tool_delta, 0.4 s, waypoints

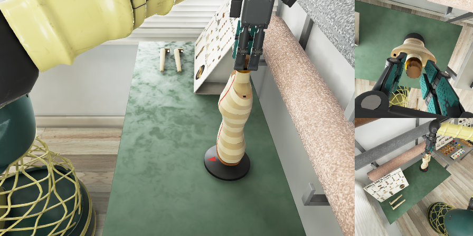R 154 334 587, -1 100 0, -8 0 -100, 39. Base. Camera 698, 0 66 75, 100 -1 0

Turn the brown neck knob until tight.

R500500500500500442500 B500500500
